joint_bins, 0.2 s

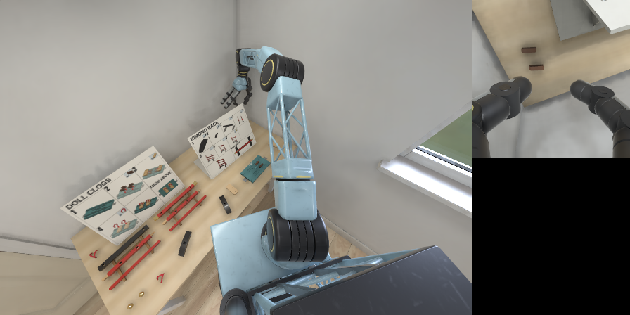R joints 16 61 20 52 -14 76 -102, 922 -108 218, -10 7 -99, -18 98 9, 41, tips 0 -33 176, 30 125 157, 0 31 178, -30 125 157. Torso joints 504. Base. Camera 11 183 906, 56 -16 -81, -27 -96 0

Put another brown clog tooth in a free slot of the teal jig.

126 136 124 130 123 113 129 69 128 128 128 128 128 128 128 128 128 128 128 128 128 128 128 128
